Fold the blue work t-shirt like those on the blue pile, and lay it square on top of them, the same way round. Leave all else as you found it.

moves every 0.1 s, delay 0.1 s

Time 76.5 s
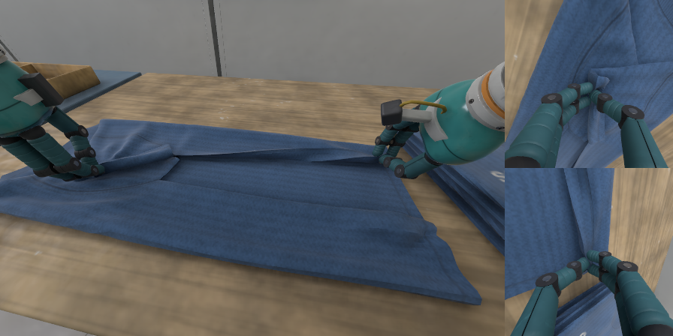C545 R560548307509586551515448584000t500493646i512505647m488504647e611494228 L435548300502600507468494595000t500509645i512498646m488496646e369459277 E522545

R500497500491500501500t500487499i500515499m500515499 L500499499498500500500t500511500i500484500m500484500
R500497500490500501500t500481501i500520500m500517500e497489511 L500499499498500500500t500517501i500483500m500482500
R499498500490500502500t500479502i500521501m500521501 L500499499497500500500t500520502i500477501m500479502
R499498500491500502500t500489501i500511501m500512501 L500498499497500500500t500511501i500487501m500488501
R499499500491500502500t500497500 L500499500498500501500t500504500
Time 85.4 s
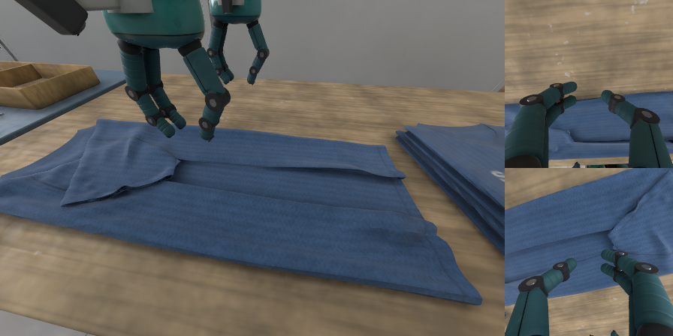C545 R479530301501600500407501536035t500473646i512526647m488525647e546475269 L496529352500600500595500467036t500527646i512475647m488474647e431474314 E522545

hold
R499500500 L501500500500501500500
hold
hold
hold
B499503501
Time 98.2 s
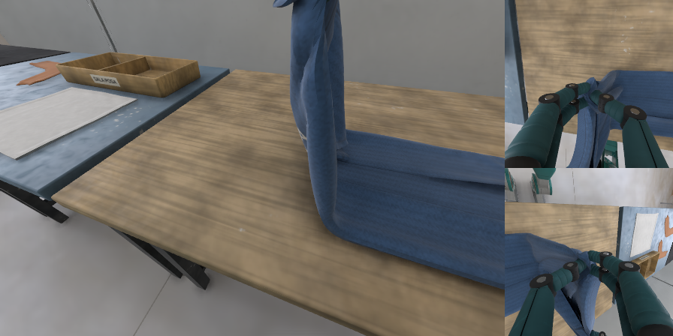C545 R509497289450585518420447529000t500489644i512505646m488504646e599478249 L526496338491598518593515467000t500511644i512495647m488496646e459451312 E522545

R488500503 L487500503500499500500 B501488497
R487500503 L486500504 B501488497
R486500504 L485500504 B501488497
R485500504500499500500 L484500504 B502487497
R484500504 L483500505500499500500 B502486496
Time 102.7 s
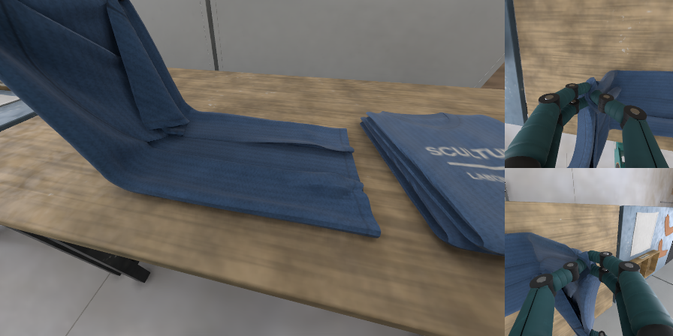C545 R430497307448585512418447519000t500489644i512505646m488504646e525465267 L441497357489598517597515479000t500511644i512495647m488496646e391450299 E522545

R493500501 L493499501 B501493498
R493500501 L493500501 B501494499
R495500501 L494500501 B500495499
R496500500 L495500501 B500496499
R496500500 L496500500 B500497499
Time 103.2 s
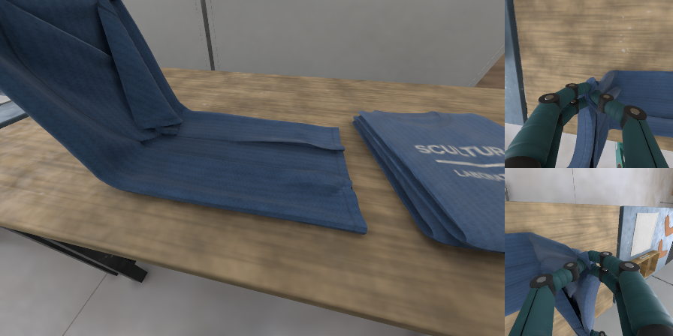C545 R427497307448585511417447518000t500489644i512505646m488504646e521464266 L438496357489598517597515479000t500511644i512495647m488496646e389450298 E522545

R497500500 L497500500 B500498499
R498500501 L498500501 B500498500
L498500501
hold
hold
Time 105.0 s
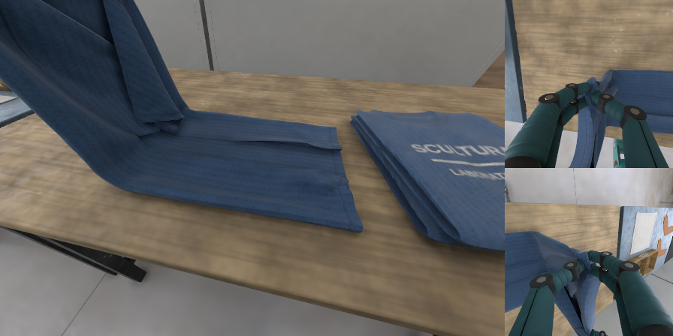C545 R435491305448584512418446518000t500489644i512505646m488504646e532463268 L446491356489598518597515480000t500511644i512495647m488496646e395448302 E522545

R536494493 L534494493
R537497493499499499500 L537498493499500501500e526497514
R538499493 L538500493499500502500e529492513
R537500493 L537501493499500502500e530490511
R536501493 L536501493498500501500e529489509
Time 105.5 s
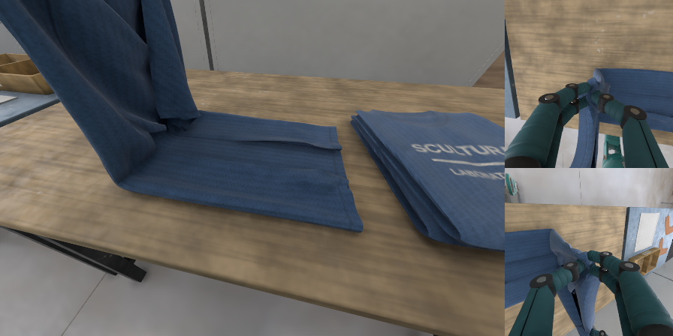C545 R454488301448585511417447518000t500489644i512505646m488504646e551467270 L464489352486598516597517480000t500510644i512495647m488496646e409446308 E522545

R532505493500500500500 L532505494498499501500e528494508
R530512494 L530512495498499501500e526502509
R527518495 L528519495498500501500
R527526496 L527527495498500501500
R526529495 L526530495499500501500
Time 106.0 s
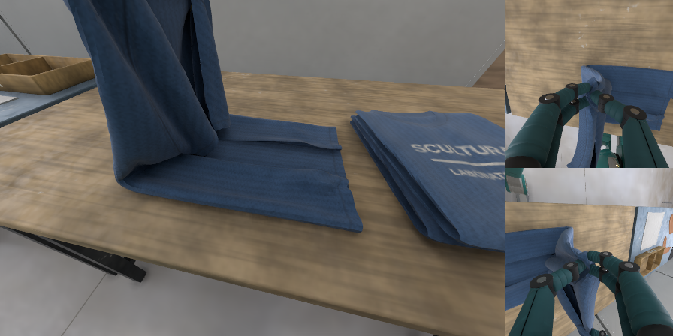C545 R471494298448585512417447518000t500489644i512505646m488504646e567476266 L481495348484598512596518480000t500510644i512495647m488496646e423447313 E522545

R526533495 L525533495498500501500
R526535495e527521485 L525535495498500501500
R525535496 L525534495498500501500
R525533495 L526532495499500501500
R526532494 L526531495499500501500
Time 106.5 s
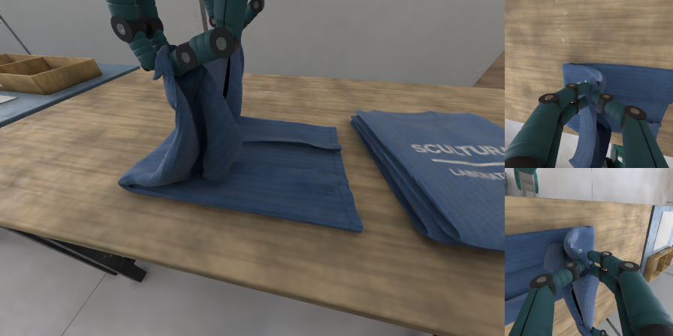C545 R484512295448585512417447518000t500489644i512505646m488504646e580488258 L495513345482598509596520480000t500510644i512495647m488496646e437456315 E522545

R526529494 L526529495499500501500
R526528495500500499500 L527527495499500500500
R527527495499500498500 L527527495499500500500
R527527495 L527527495
R527526495 L527526495499500500500
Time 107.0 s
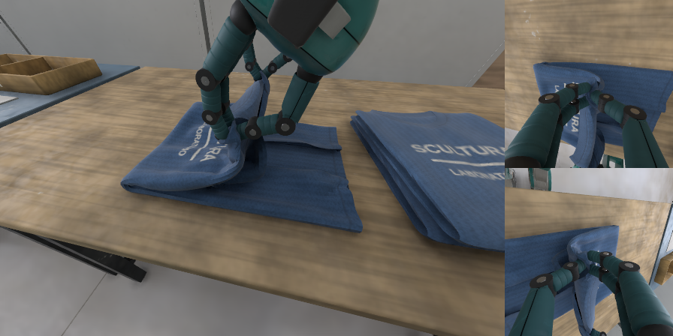C545 R497526293449585511417448518000t500489644i512505646m488504646e590495250 L507526343480598507596521479000t500510644i512495647m488496646e449463315 E522545

R526525495500500499500 L526524495
R524524495 L524523495
R521523495500500499500 L522522495500500500500
R518519496500500499500 L519519496
R515515497 L516515496499500500500
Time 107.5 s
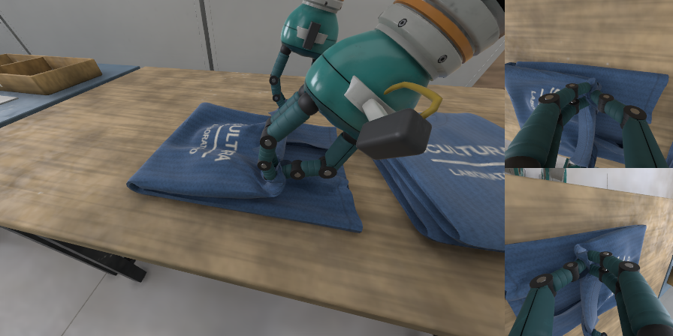C545 R511541289450586511416449518000t500489644i512505646m488504646e600501238 L522541340480598505596521479000t500510644i512495647m488496646e466472310 E522545

R512511498500500499500 L512512497
R508508498 L509509498
R505505499
L501501500
hold
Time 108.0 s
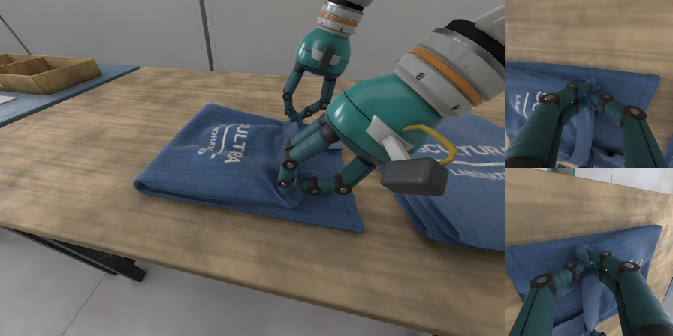C545 R516546288451587511415450518000t500489644i512505646m488504646e602502234 L527545338479598505595521479000t500510644i512495647m488496646e471474307 E522545

hold
hold
R502501499 L503501500500500501500
R504502498 L505502501501500503500
R506502498 L507502500501500504500
R506501497 L507502501501500503500
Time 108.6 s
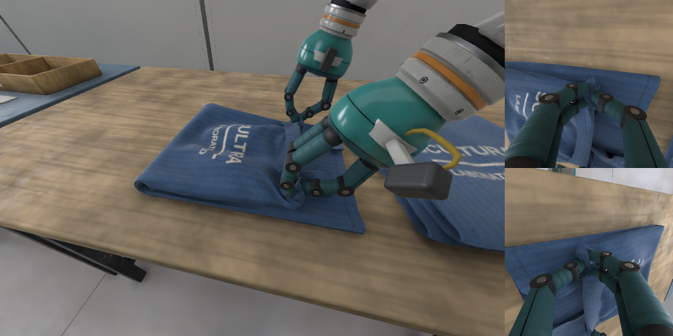C545 R517546288451587511415450518000t500489644i512505646m488504646e602502234 L528546338478597505595523479000t500510644i512495647m488496646e474475306 E522545

R506502497 L506502501501500503500
R505503498 L505502501501500503500
R505503498 L506502500501500503500
R505502497 L506502500501500503500
L504501500
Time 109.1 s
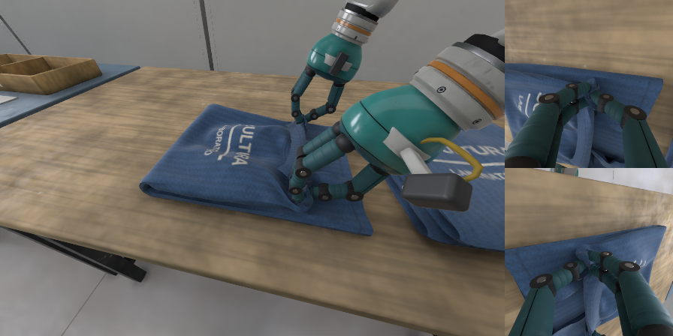C545 R520547287451587511415450518000t500489644i512505646m488504646e605502231 L531547339471596507593530480000t500510644i512495647m488496646e484476299 E522545

L502500500500500501500
L500500501
hold
R500500500
R496496501 L496496501
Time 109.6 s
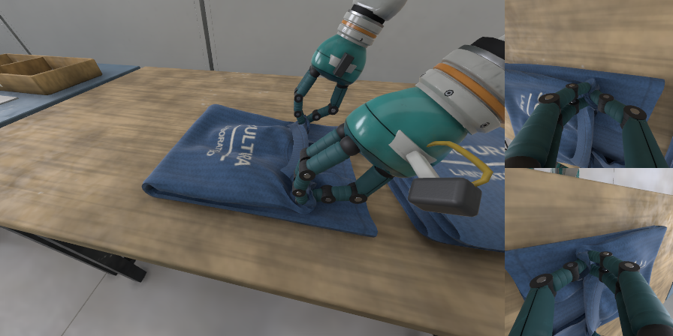C545 R521547286451587511415450518000t500489644i512505646m488504646e605502230 L531547339470595507593531480000t500510644i512495647m488496646e486476298 E522545

R491490502 L491491501501500499500
R486484503 L486484502501500498500
R481479504 L481479503500500497500
R477474504 L476473504500500497500
R474470505 L473469506500500497500
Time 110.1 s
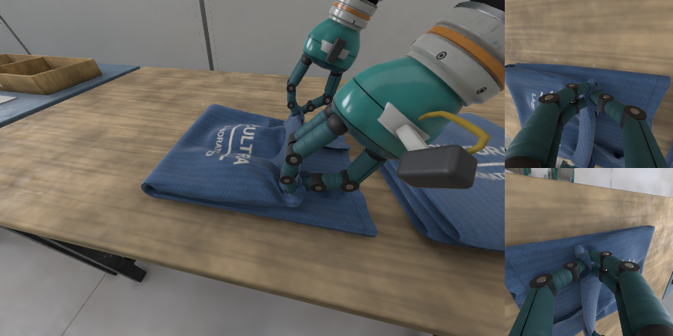C545 R515541288451587511415450518000t500489644i512505646m488504646e602500236 L526541339472596508594529480000t500510644i512495647m488496646e475472306 E522545

R472468506 L471466507500500496500
R471467507 L470465506500500496500
R471467507 L469465505500500497500
R471467506 L470466505500500497500
R471468505 L470468505500500497500
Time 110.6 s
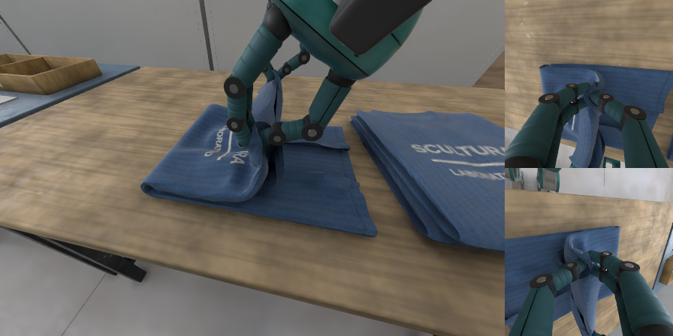C545 R499522292451587511415450518000t500489644i512505646m488504646e589491252 L510522343479597509595522480000t500510644i512495647m488496646e449459315 E522545

R470468506 L471468506501500498500
R470468506 L471468506501500499500
R471469506 L470467505502500499500
R471469506 L470468505502500499500
R470468507 L472468505502500499500
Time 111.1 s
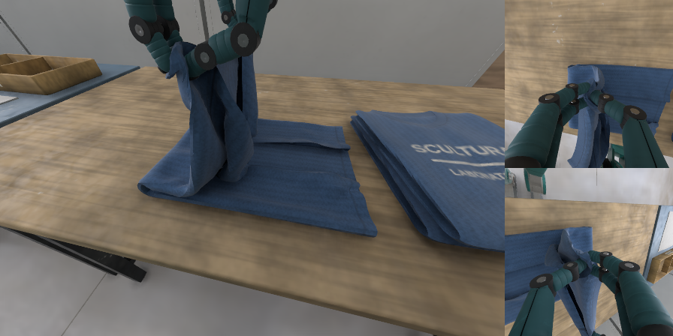C545 R483505295451587511415450518000t500489644i512505646m488504646e575479263 L494504346483598512596519480000t500510644i512495647m488496646e432450314 E522545

R471468507 L472469506501500499500
R472469506 L471470506501500499500
R475471504 L474473505502500499500
R479476503 L479477505e482486493
R484483503 L484483504501500499500e487484493
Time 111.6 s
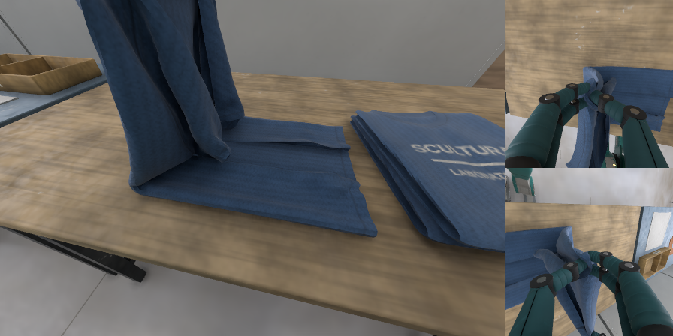C545 R469489298451587511415450518000t500489644i512505646m488504646e560467269 L479489349485598515597517481000t500510644i512495647m488496646e420443311 E522545

R489489502 L489489503
R497496500 L498496501
R506504498 L506505499
R514510497 L513511498500500501500
R518513496 L518513497500500501500
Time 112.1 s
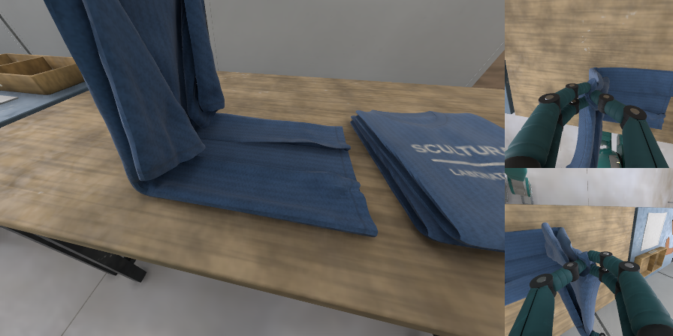C545 R467486298451587511415450518000t500489644i512505646m488504646e560467269 L477486350486598515597517481000t500510644i512495647m488496646e419441310 E522545

R522517495 L522517495499500501500
R525521494 L525521494498500501500
R527524494 L527524494498500501500
R528525494 L527526495498500501500
R528527495 L527527495
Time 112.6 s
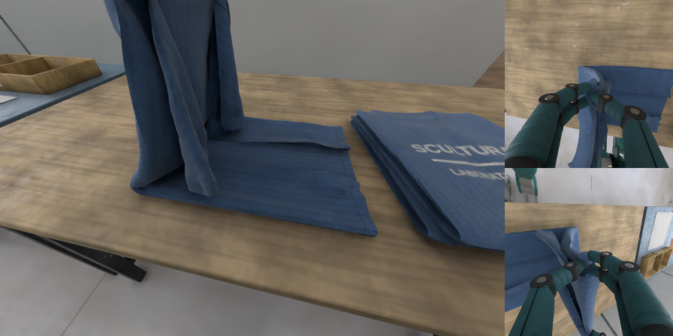C545 R479497295451586511415450518000t500489644i512505646m488504646e574477264 L490497347484598513596519480000t500510644i512495647m488496646e431446314 E522545

R527528495 L527528495499499501500
R525528495 L527528494498499501500
R525528495 L526528494498500501500
R525529496 L527528495498500501500
R525528496 L527528495
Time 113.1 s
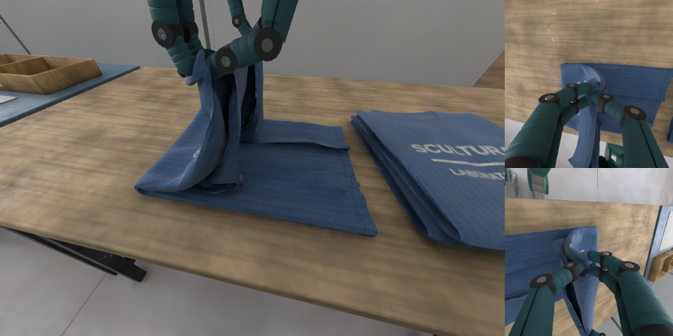C545 R493512293451587511415450518000t500489644i512505646m488504646e587488255 L504512344481598509596520480000t500510644i512495647m488496646e446454315 E522545

R526527495499500499500 L527528495499500501500
R527527495 L525528495
R527527495 L525527496499500500500
R527528494500500499500 L524528496
R527527494 L525528496
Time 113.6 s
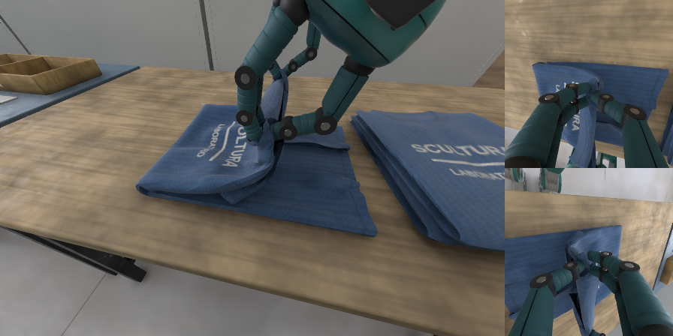C545 R507527290452587511415451518000t500489644i512505646m488504646e597496243 L518527341480598506596521480000t500510644i512495647m488496646e461463312 E522545

R526527495500500499500 L525527495500500500500
R525527495 L526526495499500500500
R523526495499500499500 L525525495
R520522496 L521521496
R517518497500500499500 L518518497
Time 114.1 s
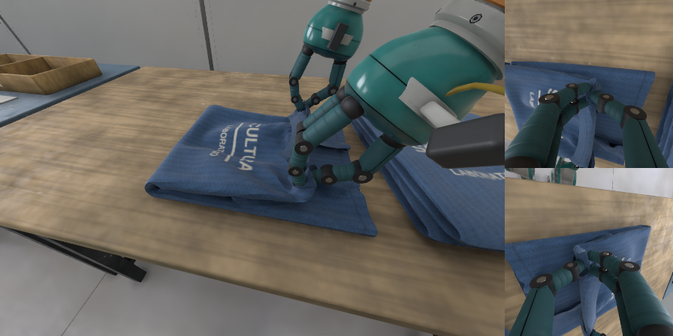C545 R521541287453588510414452519000t500489644i512505646m488504646e605501232 L531541338479598505596521480000t500510644i512495647m488496646e477472305 E522545

R512513498 L513513498500500500500
R509509498500500499500 L509510498
R505505499 L505505499
L502502499500500499500
hold
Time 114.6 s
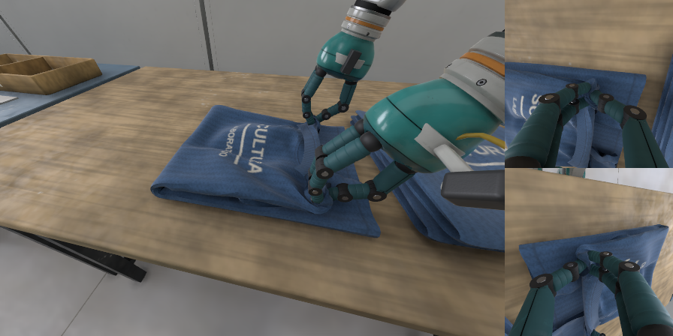C545 R525546286454588510414453518000t500489644i512505646m488504646e606502229 L536546337479598505596522480000t500510644i512495647m488496646e483475300 E522545

hold
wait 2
L500501501
hold
L501501500
hold
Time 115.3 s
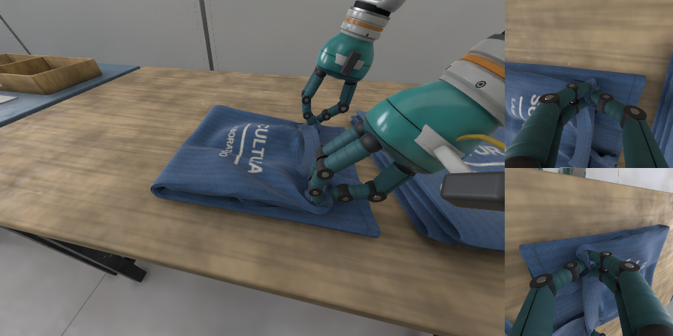C545 R526546286454588510414453518000t500489644i512505646m488504646e607502229 L536547337480598505596521480000t500510644i512495647m488496646e483475300 E522545

hold
hold
R500499500499500496500t500515493i500487494m500487493 L500499500500500499500t500484492i500514493m500513493
R501498500498500491500t500501498i500502498m500503498 L501498500499500497500t500498497i500498497m500497498
R501497500498500489500t500486501i500518500m500520500 L501498500499500496500t500515501i500483500m500480500
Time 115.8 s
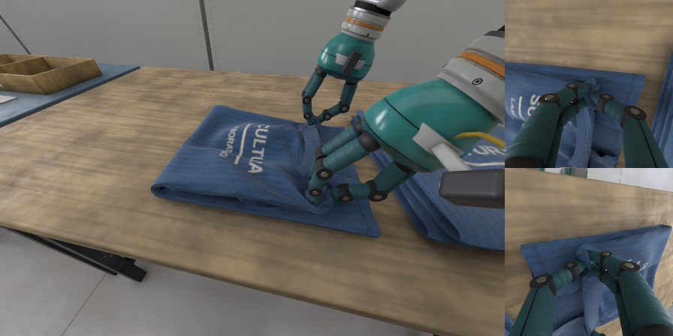C545 R526546286460591509411459519000t500489644i512506646m488505646e605500232 L537546337482598504596519480000t500510644i512494647m488495646e482474301 E522545

R500498499498500490500t500480501i500522500m500520500 L501499500499500496500t500521501i500477500m500475500
R500498499498500490500t500478502i500525501m500524501 L501499500499500497500t500523502i500476501m500477501
R500498500498500489500t500488501i500514500 L501498500499500497500t500512500i500486500
R500498500498500489500t500496500i500506500m500508500 L500498500500500497500t500504500i500494500m500494500
R500498500498500490500t500501500m500502500 L500498500500500497500i500499500
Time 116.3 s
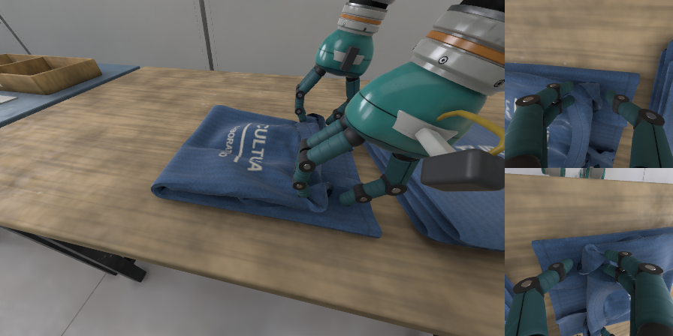C545 R526545286478597506405477520047t500467645i512531646m488531647e601495240 L537545337488599503597513479046t500533645i512469647m488470647e478474304 E522545

R500499500498500494500i500499500 L500499500499500498500
Lt500499500
hold
hold
hold
R500495500500500497500 L499493500500500497500
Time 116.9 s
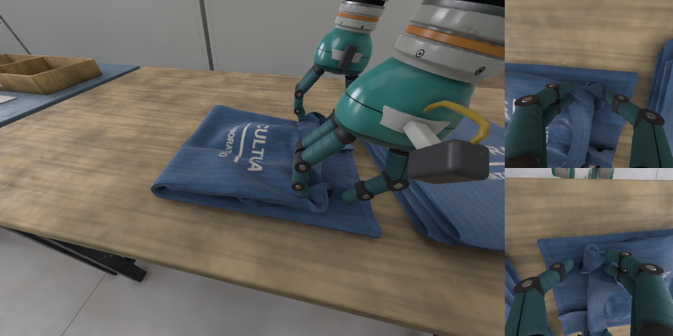C545 R527545286483598504404483521045t500468645i512531646m488530646e599494243 L537545337489599502597511479045t500532645i512469647m488469646e477474305 E522545

R500491500499500493500 L497488500499500494500
R497490501498500492500 L495489501499500493500
R497493501498500492500 L494496499498500494500
R498496501 L497499499499500496500
hold
